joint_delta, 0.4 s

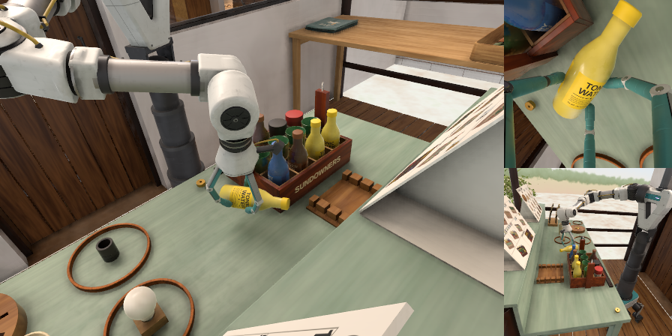R joints 64 57 -81 97 90 -81 118, 505 -314 84, -19 19 -96, 14 -97 -22, 54, tips 0 -43 199, 24 17 198, -22 16 198. Torso joints 492. Base. Camera 820 -732 566, -44 67 -60, 87 48 -9

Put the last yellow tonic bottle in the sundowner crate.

R467569532551500613440485t500526496i499482497m499483498 B500500500
